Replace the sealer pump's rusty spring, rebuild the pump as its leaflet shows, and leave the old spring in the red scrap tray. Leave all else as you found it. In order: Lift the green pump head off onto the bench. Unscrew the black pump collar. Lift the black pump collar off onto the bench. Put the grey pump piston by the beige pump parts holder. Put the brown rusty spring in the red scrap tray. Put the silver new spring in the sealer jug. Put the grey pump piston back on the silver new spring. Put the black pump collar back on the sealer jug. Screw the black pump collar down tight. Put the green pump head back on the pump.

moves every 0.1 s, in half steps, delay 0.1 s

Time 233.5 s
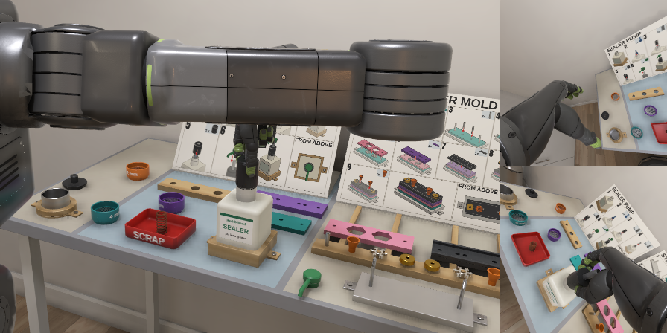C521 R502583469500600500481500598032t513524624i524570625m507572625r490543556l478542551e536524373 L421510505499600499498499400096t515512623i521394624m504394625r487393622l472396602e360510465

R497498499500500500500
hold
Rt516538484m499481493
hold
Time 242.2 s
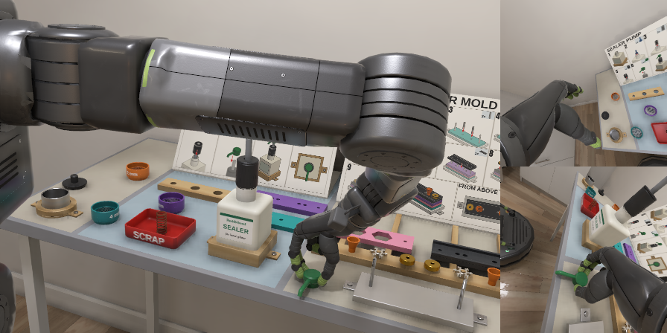C521 R533623442500600500424500565023t515526624i524564625m506565625r490540564l479539558e535530368 L421510505499600499498499400096t515512623i521394624m504394625r487393622l472396602e360509465

Rt504536485i497481493m500482492r500500497l501501498
Rl500500498
Rr500500497l500500498
Rl500500498
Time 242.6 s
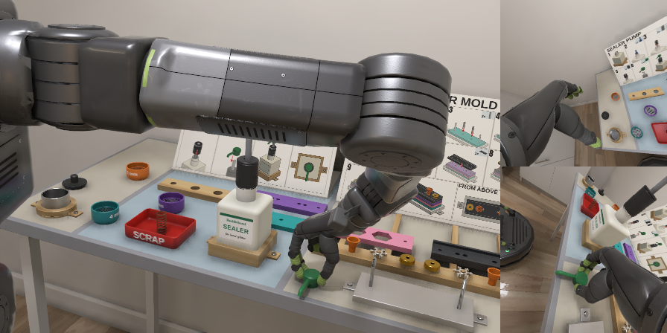C521 R533623442500600500424500565023t515526624i524564625m507565625r490540560l479539555e535530368 L421510505499600499498499400096t515512623i521394624m504394625r487393622l472396602e360509465

R497494499r500501497l500501498
R497480499
R497462499r500501498l500501498
R497448499
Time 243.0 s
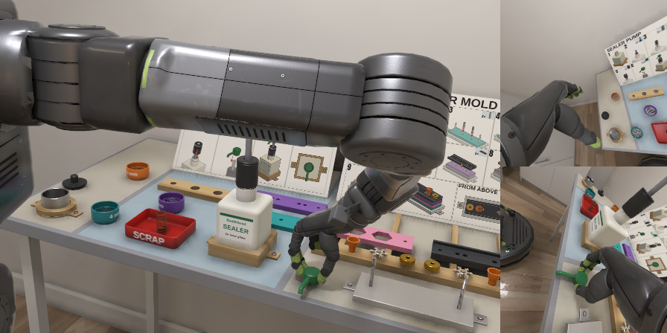C521 R533619442500600500424500565023t515526624i524564625m507565625r490541558l479541552e535529366 L421510505499600499498499400096t515512623i521394624m504394625r487393622l472396602e360509465

R499442498
R498436501r499501499l500501499
R496434502
R494428505
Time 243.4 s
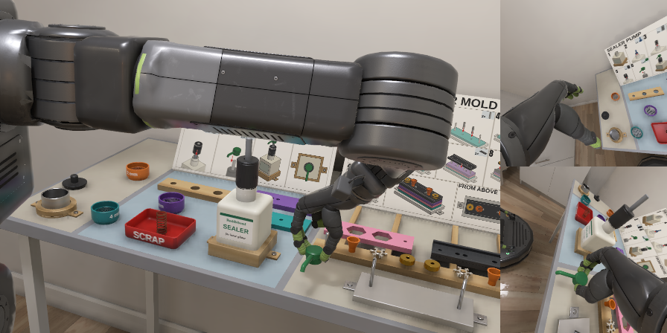C521 R532607442500600500424500565023t515526624i524564625m507565625r490542556l478542551e534527361 L421510505499600499498499400096t515512623i521394624m504394625r487393622l472396602e360509465

R494424505
R492420506
R489420508498498501500
R488420511
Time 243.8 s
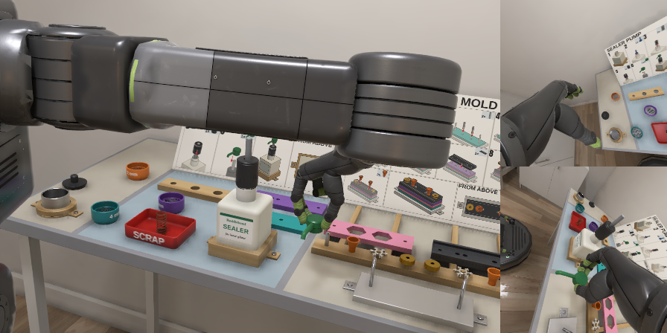C521 R531592443500600500424500565023t515526624i524564625m507565625r490542556l478542551e532526358 L421510505499600499498499400096t515512623i521394624m504394625r487393622l472396602e360509465

R484420513500496500500
R479416516e501504506
R473412521500498500500
R467416527498498501500
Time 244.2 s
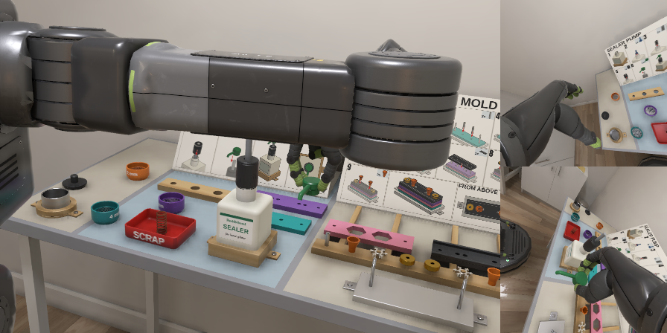C521 R528576446500600500423500564023t515526624i524564625m507565625r490542556l478542551e532526358 L421510505499600499498499400096t515512623i521394624m504394625r487393622l472396602e360510465

R464422530500496500500
R460440532500496500500
R458454536500496500500
R452466541500496500500
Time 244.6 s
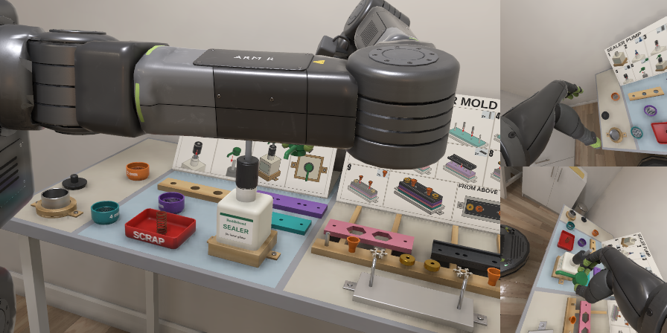C521 R520563453500600500421500562023t515526624i524564625m507565625r490542556l478542551e534526365 L421510505499600499498499400096t515512623i521394624m504394625r487393622l472396602e360510465

R447474546500494500500
R445482549
R447486550500496500500
R451492544
